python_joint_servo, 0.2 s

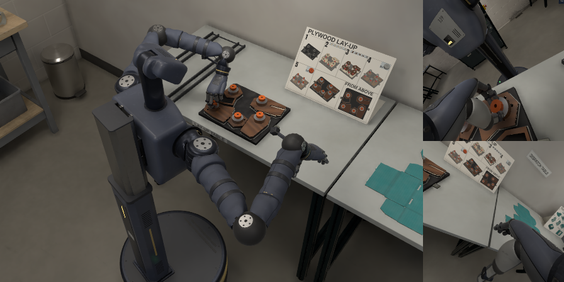R joints 81 107 -67 131 -95 66 -153, 382 -420 155, 0 0 -100, 100 0 0, 96, tips 15 -12 123, 21 106 124, 4 106 125, -13 107 122, -28 104 102. L joints 100 40 -107 98 133 -87 -106, 415 149 64, 0 -1 -100, 93 38 -1, 22, tips 20 -26 124, 24 -65 126, 5 -62 124, -10 -42 57, -22 -42 51. Torso joints 625. Base. Camera -476 -1035 1351, 41 56 -72, 78 -62 -4
right.servo_j([1.420, 1.870, -1.168, 2.283, -1.650, 1.153, -2.665])
right.gripper.move(0.096)
right.move_thumb(0.015, -0.012, 0.123)
right.move_index(0.021, 0.106, 0.124)
right.move_middle(0.004, 0.106, 0.125)
right.move_ring(-0.013, 0.107, 0.122)
right.move_little(-0.028, 0.104, 0.102)
left.servo_j([1.746, 0.693, -1.863, 1.713, 2.321, -1.524, -1.851])
left.gripper.move(0.022)
left.move_thumb(0.020, -0.026, 0.124)
left.move_index(0.024, -0.065, 0.126)
left.move_middle(0.005, -0.062, 0.124)
left.move_ring(-0.010, -0.042, 0.057)
left.move_little(-0.022, -0.042, 0.051)
torso.move(0.625)
base.move(0.000, 0.000, 0.000)

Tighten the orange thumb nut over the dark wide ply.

right.servo_j([1.422, 1.871, -1.165, 2.285, -1.647, 1.157, -2.665])
left.servo_j([1.751, 0.628, -1.867, 1.693, 2.288, -1.629, -2.008])
left.gripper.move(0.007)
left.move_thumb(0.016, -0.056, 0.113)
left.move_index(0.021, -0.048, 0.120)
left.move_middle(0.005, -0.053, 0.120)
left.move_ring(-0.010, -0.043, 0.056)
left.move_little(-0.021, -0.042, 0.050)
